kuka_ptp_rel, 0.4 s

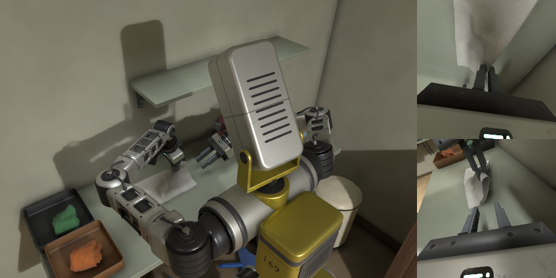R joints 70 60 -93 92 -31 40 -89, 480 -159 49, 19 86 -47, 98 -22 0, 34. L joints 84 8 -89 73 84 -75 -27, 507 -55 66, 10 -22 -97, 99 -2 11, 8. Torso joints 323. Base. Camera -303 468 917, 61 -52 -60, -65 -76 0

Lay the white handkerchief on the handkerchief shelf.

L: PTP_REL {A1 -0.12, A2 1.67, A3 0.35, A4 2.93, A5 -0.71, A6 1.13, A7 1.28}
L: GRIP(5.1)
